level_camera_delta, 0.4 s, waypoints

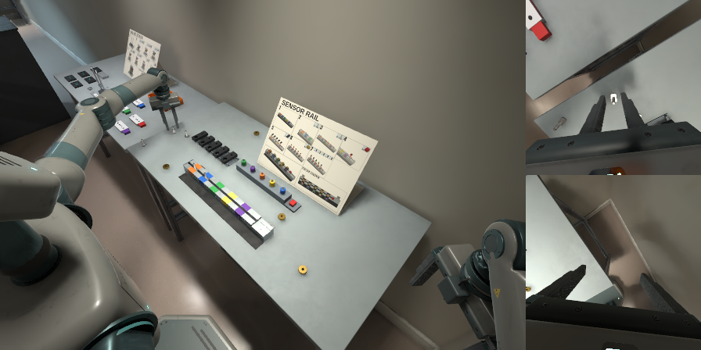R 327 569 167, 0 100 0, 7 0 -100, 128. L -464 781 1115, 0 100 0, 93 0 37, 36. Base. Camera 814, -1 71 70, 100 1 0

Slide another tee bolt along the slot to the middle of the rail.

R500500499500499500500 L500500500500501500464 B500500500
